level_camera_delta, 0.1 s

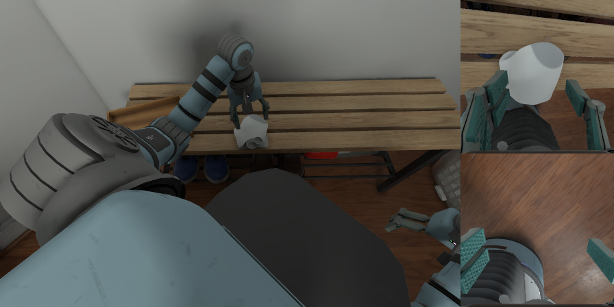R 445 589 90, 0 100 0, 72 0 -69, 120. L 58 535 435, 22 98 2, 97 -22 10, 74. Camera 1079, -1 86 50, 100 1 0

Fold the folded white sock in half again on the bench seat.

R500500500500500500500 L510505496507510503497
